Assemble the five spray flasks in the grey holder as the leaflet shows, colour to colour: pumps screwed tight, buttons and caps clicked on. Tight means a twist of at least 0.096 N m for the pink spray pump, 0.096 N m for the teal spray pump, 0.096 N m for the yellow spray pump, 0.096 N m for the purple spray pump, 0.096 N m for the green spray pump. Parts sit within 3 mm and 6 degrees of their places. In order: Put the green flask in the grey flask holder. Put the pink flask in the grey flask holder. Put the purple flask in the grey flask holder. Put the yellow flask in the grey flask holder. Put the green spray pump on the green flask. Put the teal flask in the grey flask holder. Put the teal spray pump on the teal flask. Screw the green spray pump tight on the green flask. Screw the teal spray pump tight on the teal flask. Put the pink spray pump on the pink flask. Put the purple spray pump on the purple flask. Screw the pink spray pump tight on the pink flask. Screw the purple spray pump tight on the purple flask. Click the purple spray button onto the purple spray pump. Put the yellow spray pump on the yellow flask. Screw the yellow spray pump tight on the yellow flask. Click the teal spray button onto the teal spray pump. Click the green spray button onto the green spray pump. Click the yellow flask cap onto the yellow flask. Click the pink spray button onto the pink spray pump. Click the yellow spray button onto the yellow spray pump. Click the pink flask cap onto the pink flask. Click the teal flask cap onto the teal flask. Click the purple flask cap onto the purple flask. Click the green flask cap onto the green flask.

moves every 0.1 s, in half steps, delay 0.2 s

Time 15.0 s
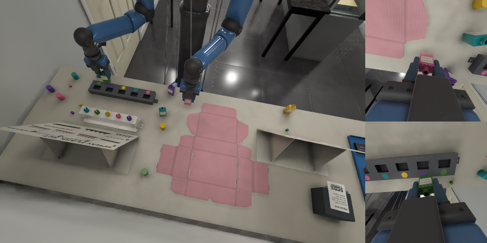C564 R404681402500600500400500508037e459626460 L516687373500600500402500518037e563626437

hold
hold
hold
hold
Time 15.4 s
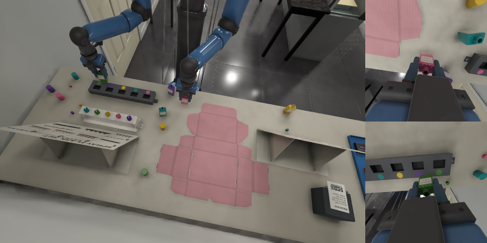C564 R403681402500600500400500508037e458626460 L514687373500600500402500518037e562626437

hold
R483504496500504500500 L481498505
R470508488498506501500 L461496509
R454514481498510501500 L436494512
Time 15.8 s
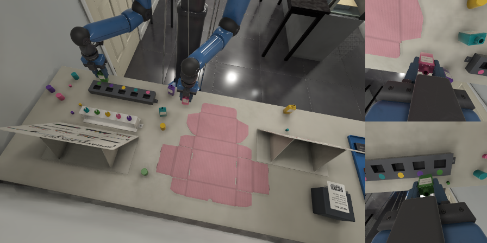C564 R403681402500600501400500508037e457626459 L514687373500600500402500518037e562626436

R444522477500514500500 L411494515
R452526480500510500500 L396494519
R468522489500506500500 L386492520
R486512497 L385492523
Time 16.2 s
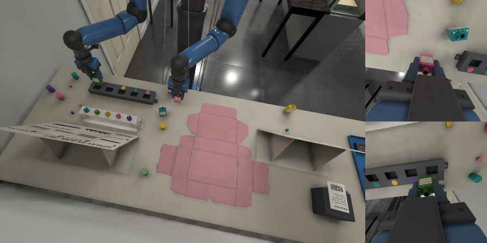C564 R392685398500600500401500516037e449625452 L498687376501600500402501518037e554625431

L387492524
L396494521
L408498518
L434506512
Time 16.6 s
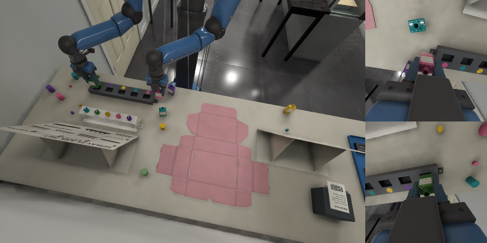C564 R389688397500600500402500518037e448625451 L473685381501600500402501518037e537620424

L460512507
L484510502
L496502501
hold
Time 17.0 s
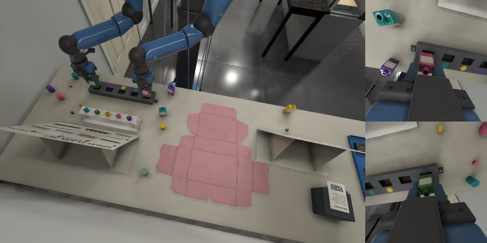C564 R389688397500600500402500518037e448625451 L460687384501600500402501518037e529616422

L503498501
hold
hold
R500502500 L500502500
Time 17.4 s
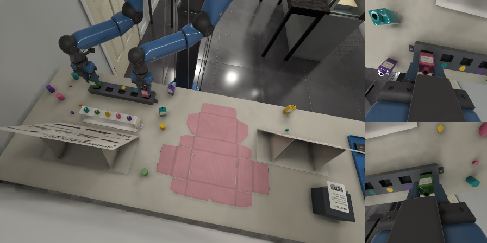C564 R390687397500600500402500518037e448625451 L460687384500600500402500518037e529616422

R500504500 L502504499
R501508502 L502508499
R501512502 L502512499
R501512502 L500512500
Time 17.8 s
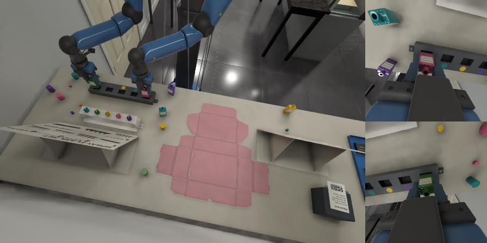C564 R389688397500600500402500518037e448625451 L460688384500600500402500518037e529616422

R500512500 L500512500
hold
hold
hold
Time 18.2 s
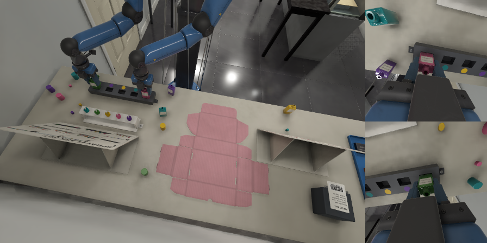C564 R390691397500600500402500518037e448625451 L460691384500600500402500518037e529616421

hold
hold
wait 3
R503508501 L503508501
R503518501 L503518501
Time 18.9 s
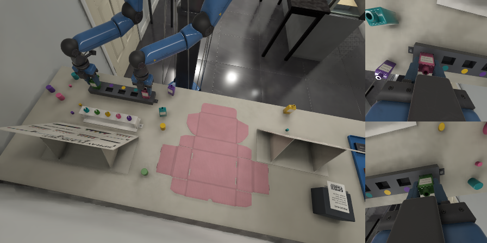C564 R389691397500600500402500518037e448625451 L460691384500600500402500518037e529616422

R500520500 L503520501
R500516500 L502516499
L502510499
R502502499500500500515 L502502499499500498515
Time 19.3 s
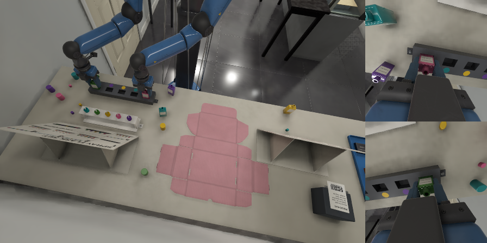C564 R389695397500600500402500518037e448625451 L460695384500600500402500518037e528615421

hold
hold
hold
L500500500
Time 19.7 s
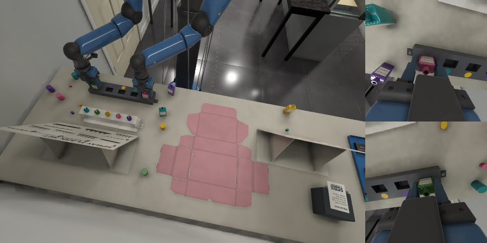C564 R390696397500600500402500518052e448625451 L461695384500600500402501518052e528615421

hold
hold
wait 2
R501478502 L500478500
R501454502 L500454500
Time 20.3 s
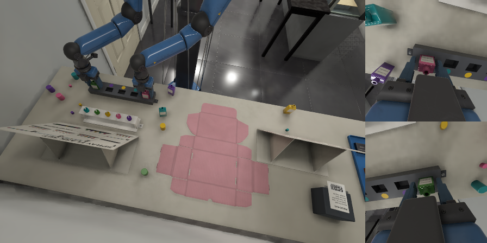C564 R390696397500600500402500518052e448625451 L461695384501600500402501518052e528615421

R504426500 L504426500
R513404499500502500504 L513404501500500500504
R537408501 L540406499
R566430500500502500500 L569426497
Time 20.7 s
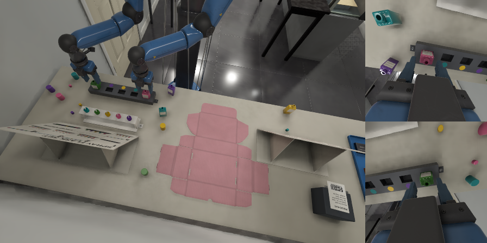C564 R391680397500600500402500519052e449625452 L462680384500600499402500519052e531617423

R596464499500504500500 L599458494
R618494500 L619488493
R627512501501504497500 L629504491502498499500
R627518501499506498500 L629510491
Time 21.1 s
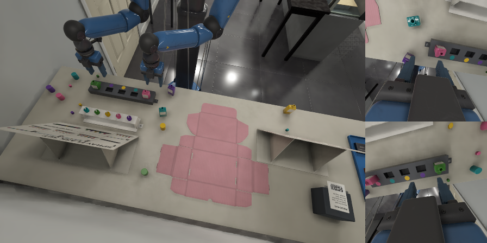C564 R410671397499600500402499521056e458626460 L481670382500600500402500519056e546623428

R626522499499506498500 L628512494
R626522499499504498500 L626512494
R626522499499504498500 L628512492
R627520501499504498500 L628514492
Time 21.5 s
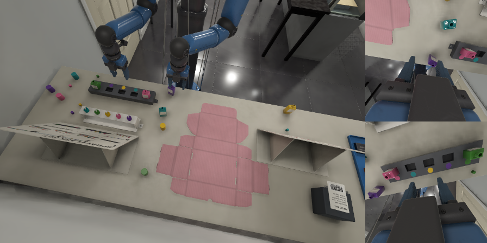C564 R437675396499600500403499524056e464626471 L509671380499600500402499518056e563626438

R627520501501504497500 L628514492
R626520499499506498500 L630512493
R626522499499506498500 L628512492
R624522499501504497500 L628512492
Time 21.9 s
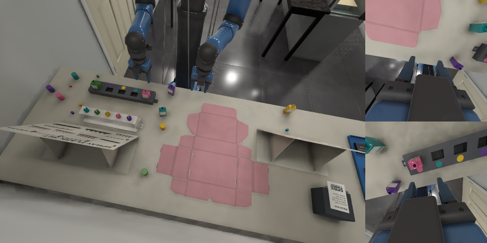C564 R465680396499600500404499528056e459625476 L537674378499600500402499518056e570626450

R615520499501504497500 L628512492499498496500
R601516500499504498500 L628512492
R573512500 L630512493
R545508500 L630512493
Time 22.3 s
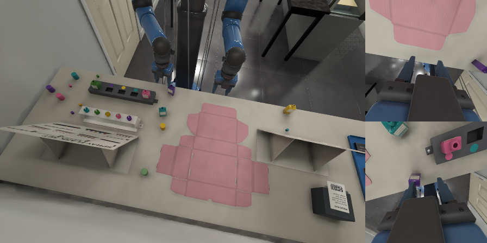C564 R489684396499600500405499531056e457626469 L564676376499600500401499517056e567625456

R523504500 L628512492
L628512492
R500500500 L628512494
L628512492
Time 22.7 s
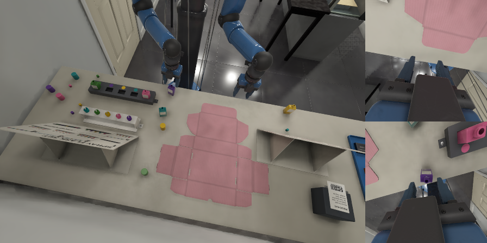C564 R495685396500600500405500531056e458626466 L592679374499600500401499517056e564626448

L629512491
L630510493
L630510493502498499500
L629510491
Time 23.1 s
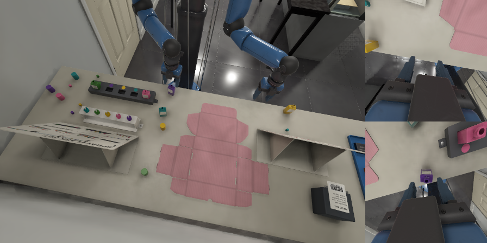C564 R495685396500600500405500531056e458626466 L620681372500600500401500517056e571626436

L629510491
L628510492
L617510493
R500500500500502500500 L603508495
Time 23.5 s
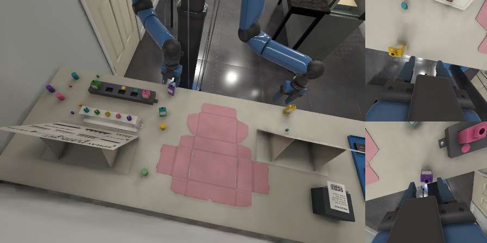C564 R495685395500600500405500531056e458626466 L647683370499600500401499516056e588622423

L574504497
L544502498
L521500498
hold
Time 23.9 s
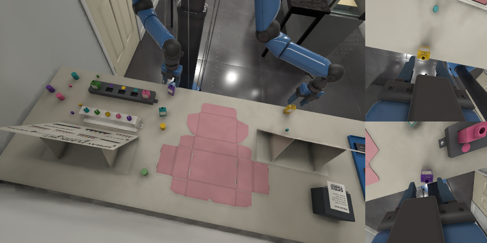C564 R495685395500600500405500532056e458626466 L664685369499600500401499516056e601615416

hold
hold
hold
R500502500500512500500 L497518497
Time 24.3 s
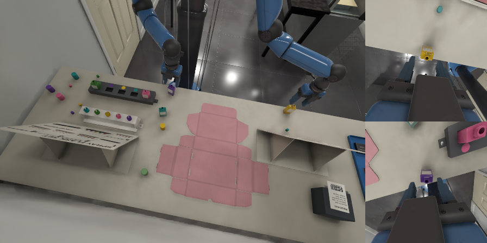C564 R495685395500600500405500532056e458626466 L665685369500600500401500516056e601615416

R498506501500524500500 L495536493
R496518501500528500500 L496546495
R496532501500524500500 L499550498
R498544501500514500500 L500542500
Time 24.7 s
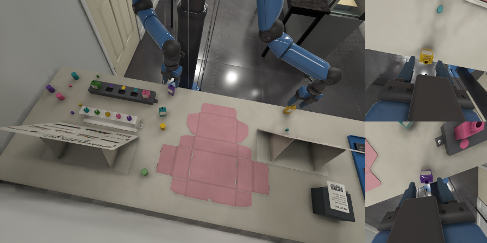C564 R495687396500600500411500545056e458626467 L664691368500600501401500516056e602614415

R501548502 L500526500
R501540502 L498514501
R500526500
R499512498
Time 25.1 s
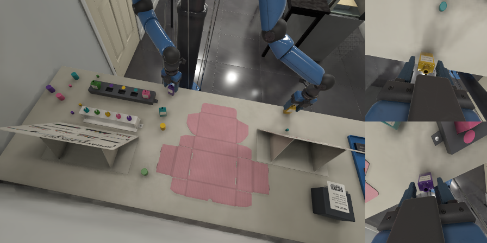C564 R495697396500600500414500551056e458626466 L664698368500600500401500516056e604613413

L500498500
hold
R501500502500500500472 L500500500500500500472
R501500502
hold
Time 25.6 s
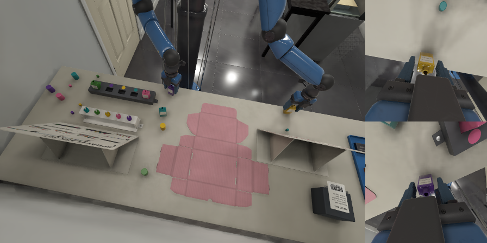C564 R495698396500600500414500551056e459626466 L664698368500600500401500516056e604613413

hold
hold
hold
hold
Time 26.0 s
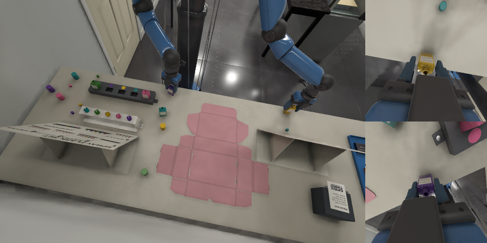C564 R495698396500600500414500551038e459626466 L664698368500600500401500516039e604613413

hold
R500496500 L500496500
R500480500 L500480500
R500462500 L500462500
R500454500 L500454500
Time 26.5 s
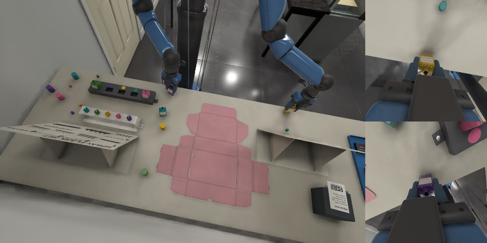C564 R495697396500600500414500551037e458626466 L664698368500600500401500516037e603613414

R498458501 L500456500
R498474501 L500472500
hold
L500500500
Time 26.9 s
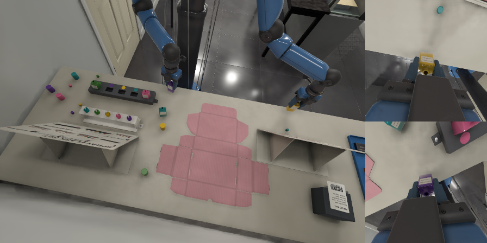C564 R495688396500600500414500551037e458626467 L664688368500600500401500516037e602615415

hold
hold
hold
L499498503
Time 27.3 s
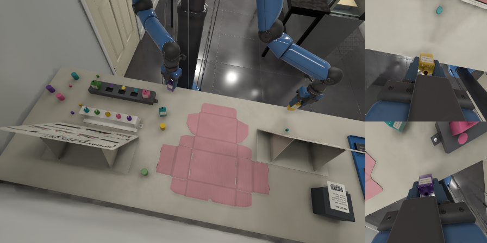C564 R495688396500600500414500551037e458626467 L664688368500600500401500516037e602615415

hold
hold
hold
R479498506500498500500
R456498513500496500500
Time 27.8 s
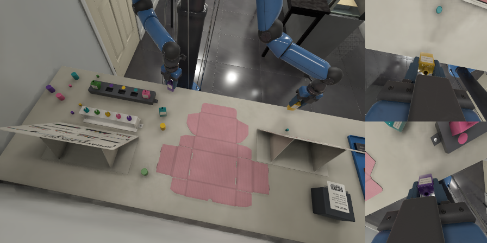C564 R495688396500600500414500551037e458626467 L664688368500600500401500516037e601615415

R427498522500492500500
R401496527500488500500 L498498501
R384494527498486501500
R376494524498486501500
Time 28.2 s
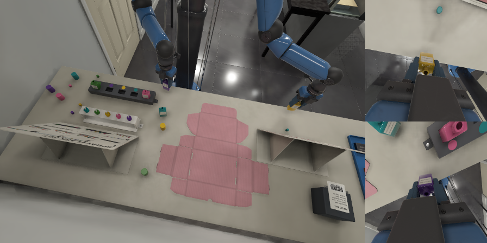C564 R483688399500600500411500546037e456625476 L664688368500600500401500516037e601615415

R373494515501486502500
R373494504501486504500
R373494493500486504500
R372494485499486503500
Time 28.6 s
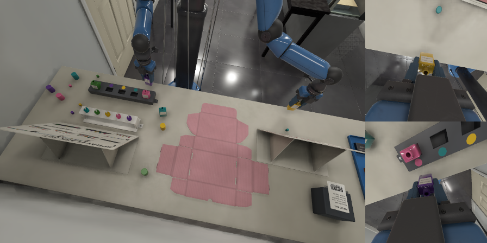C564 R456687404501600500407501537037e463624483 L664688368500600500401500516037e601615415

R371494477501486502500
R375496469501486502500
R382498466501486504500
R393500468501488504500
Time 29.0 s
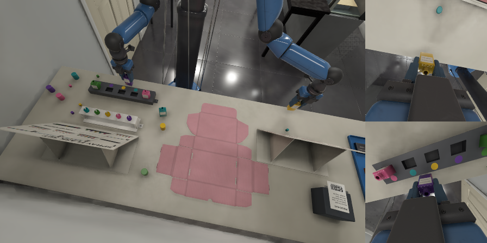C564 R429685400501600500404501527037e464626469 L664688368500600500401500516037e601615415

R422506476501492502500
R454512486498494501500
R478508493
hold
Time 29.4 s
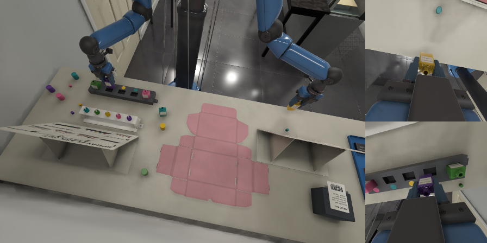C564 R409687395501600500402501519037e457626458 L664688368500600500401500516037e601615415

hold
hold
hold
hold
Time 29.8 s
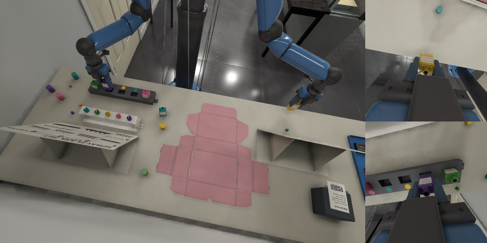C564 R407687394500600499402500518037e456626457 L664688368500600500401500516037e601615415

R500500500
R502500499
hold
hold
hold
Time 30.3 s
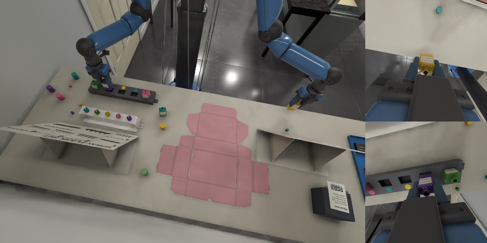C564 R407688394500600499402500518037e456626457 L664688368500600500401500516037e601615415

R499502498
R499506498
R499508498
R500510500
R500512500
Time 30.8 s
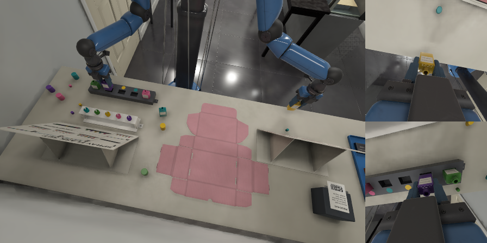C564 R407689394500600500402500518037e456626457 L664688368500600500401500516037e601615415

R501514502
hold
hold
hold
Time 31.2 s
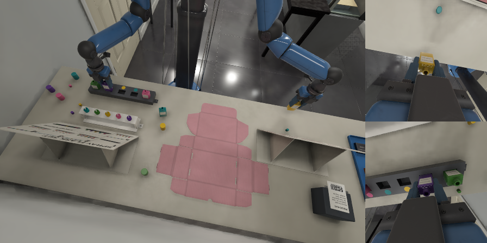C564 R407691394500600500402500519037e456626457 L664688368500600500401500516037e601615415

R500508500
R500518500
R500520500
R500516500
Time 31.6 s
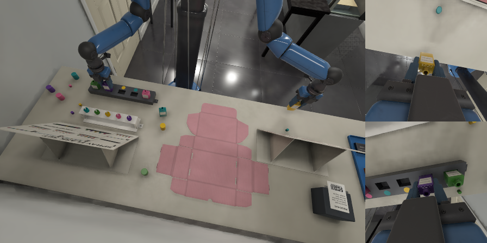C564 R407692394500600499402500518037e456626457 L664688368500600500401500516037e601615415

R500510500
R500502500500500500515
hold
hold
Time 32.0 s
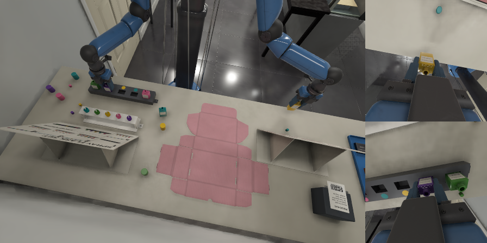C564 R407696394500600500402500518037e456626457 L664688368500600500401500516037e601615415

hold
hold
R500500500
hold
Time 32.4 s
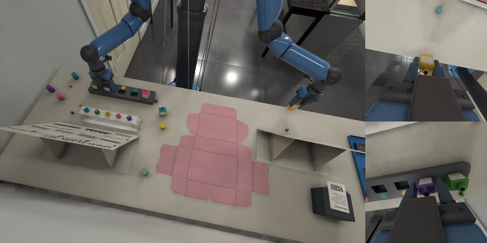C564 R407696394500600500402500518052e456626457 L664688368500600500401500516037e601615415

hold
R500480500
R500458500
R507436497500494500500
R519422495502486499490
R540428487502472499500
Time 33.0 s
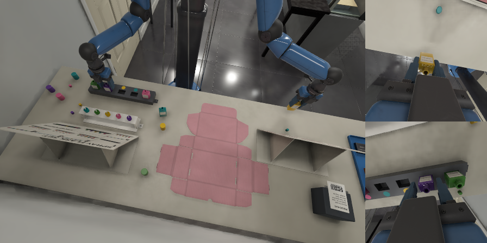C564 R407690394500600499402500518052e457626457 L664688368500600500401500516037e601615415

R560448479500458500500
R585476470500442500500
R602498463502430499500
R608510463501424497500
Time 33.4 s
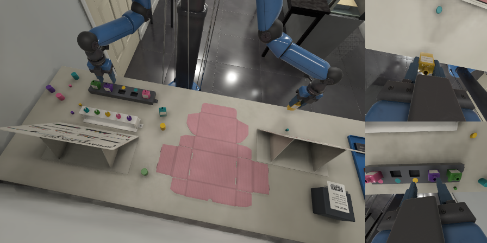C564 R418676390499600500400499493042e459626459 L664688368500600500401500516037e601615415

R610512462499422498500
R608510463499424498500
R602510465499430498500
R585510470499442498500
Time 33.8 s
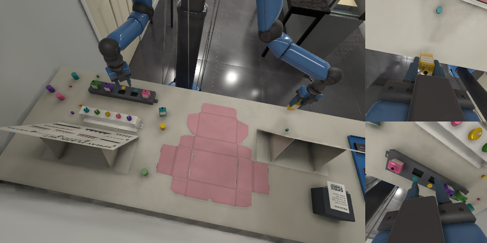C564 R442678381499600500420500439042e460626458 L664688368500600500401500516037e601615415

R565506475499452498500
R545504483499468498500
R529504491499480498500
hold
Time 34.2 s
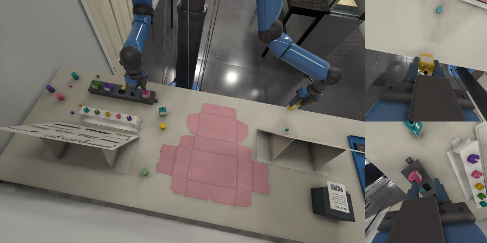C564 R458679375500600500452500413042e460626454 L664688368500600500401500516037e601615415

R502500499
R500498500
hold
hold
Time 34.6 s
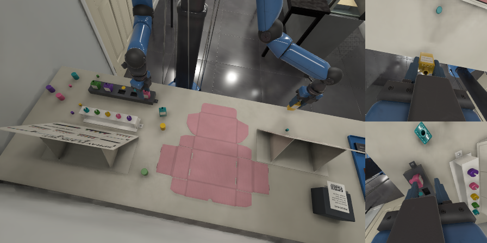C564 R461680374500600500457500410042e460626454 L664688368500600500401500516037e601615415

hold
B501498500
B503490500
B505479500
L494496500499500498500 B508467500
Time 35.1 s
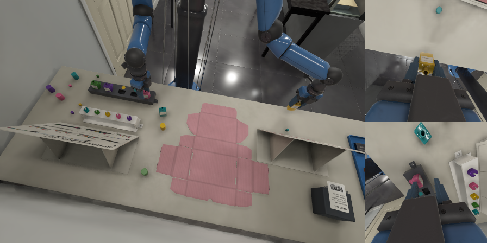C564 R460680374500600500456500410042e459626454 L663689368500600500401499516037e600615415

B511457499
B514449499
B515444499
B516440500
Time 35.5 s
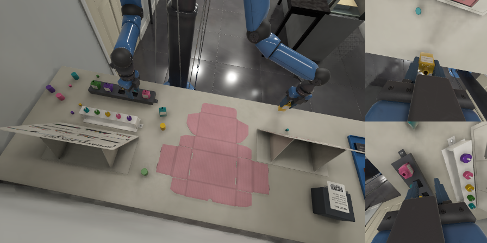C564 R441680373500600500456500410042e440626453 L644689366500600500401500516037e581615414

B516438500
B516438499
B516440499
R498500501 B515444499
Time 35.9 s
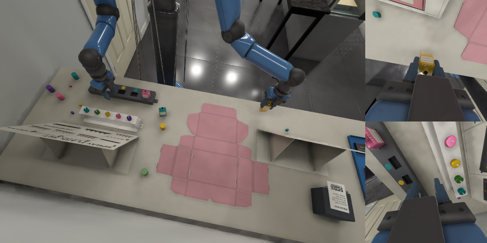C564 R413680371500600500456500410042e412626451 L616688364500600500401500516037e553615412

L500498500 B513450500
B511459500
B509468500
B506478499
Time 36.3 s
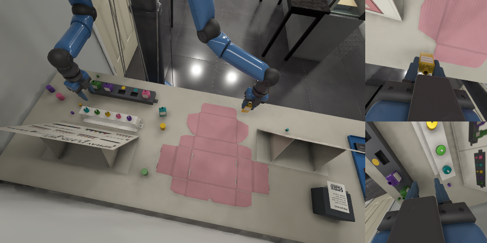C564 R389680370501600500456500410042e389626450 L592687362501600500401501516037e530615410

B502490500
hold
hold
hold
